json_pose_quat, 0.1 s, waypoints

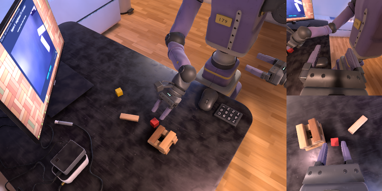R 501 -43 801, 73 -16 -66, -22 -98 0, 35. L 241 159 967, -12 -99 -7, -99 12 -1, 68. Camera 861 208 1459, -46 -42 -78, -62 78 -5
{"right": {"position": [0.501, -0.043, 0.801], "rotation": [0.046, 0.907, -0.099, 0.407], "gripper": 0.035}, "left": {"position": [0.241, 0.159, 0.967], "rotation": [0.510, 0.483, -0.548, 0.454], "gripper": 0.068}}

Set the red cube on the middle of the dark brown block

{"right": {"position": [0.511, -0.048, 0.771], "rotation": [0.045, 0.907, -0.097, 0.408]}, "left": {"rotation": [0.509, 0.483, -0.549, 0.454]}}
